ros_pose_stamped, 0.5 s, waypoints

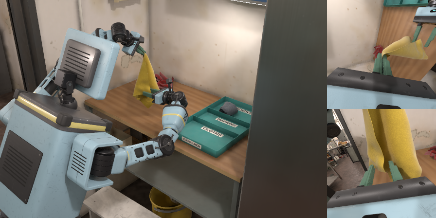R 653 63 168, -5 100 -7, 100 5 0, 41. L 673 116 371, 75 0 -66, -66 0 -75, 2. Base. Camera -555 -1113 969, 66 58 -47, 66 -75 0
right_pose: {position: {x: 0.6528, y: 0.0632, z: 0.1682}, orientation: {x: -0.506, y: -0.529, z: -0.470, w: 0.493}}
right_gripper: {position: 0.0412}
left_pose: {position: {x: 0.6732, y: 0.1155, z: 0.3708}, orientation: {x: -0.646, y: 0.644, z: -0.289, w: 0.291}}
left_gripper: {position: 0.0018}
base: {forward: 0.0000, left: 0.0000, turn_left: 0.000}

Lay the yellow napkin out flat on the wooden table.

right_pose: {position: {x: 0.6534, y: 0.0637, z: 0.1675}, orientation: {x: -0.507, y: -0.529, z: -0.469, w: 0.492}}
right_gripper: {position: 0.0232}
left_gripper: {position: 0.0000}
base: {forward: 0.0000, left: -0.0001, turn_left: 0.000}
